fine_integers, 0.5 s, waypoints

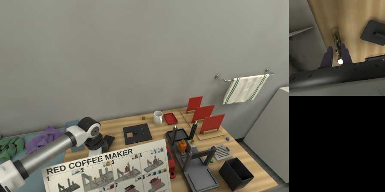R 627 104 85, 0 -1 -100, 100 0 0, 22. Base. Camera 256 -20 682, 80 -19 -57, -23 -97 0
62733,10422,8530,22163,22242,-97,2250,0,0,0

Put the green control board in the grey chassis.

62704,10363,6891,22160,22246,-68,2250,-2,0,0
